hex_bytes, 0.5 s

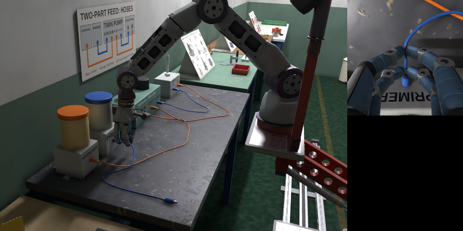R -166 596 1128, -5 100 1, -33 0 -94, 1, tips 18 -7 148, 18 9 148, -18 9 147, -18 -9 147. Base. Camera 654, 1 39 92, 100 -4 0

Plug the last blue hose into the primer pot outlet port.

8077FD7FF800800800E508006FA8388009388548008F784B800704849800800800
